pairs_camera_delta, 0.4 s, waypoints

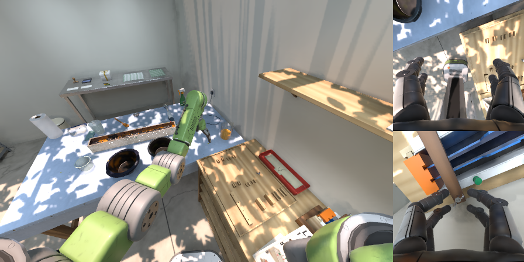R 789 517 468, 0 73 68, -3 -68 73, 33, tips 18 -25 146, 18 25 147, -18 24 146, -18 -24 146. L 1 46 756, 0 73 68, 100 -4 4, 126, tips 18 74 147, 18 -74 147, -18 -74 147, -18 74 147. Base. Camera 849, 0 -73 -68

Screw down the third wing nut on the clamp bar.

R: position x=+0 y=-1 z=+0 rotation rx=-0.2 ry=-38.7 rz=-36.2 grip=+1 index index_x=+0 index_y=+0 index_z=+0 middle middle_x=+0 middle_y=+0 middle_z=+0 ring ring_x=+0 ring_y=+0 ring_z=+0 | L: position x=+0 y=+0 z=+0 rotation rx=+0.1 ry=+0.0 rz=+0.0 | base forward=+0 left=+0 turn_left=+0.0
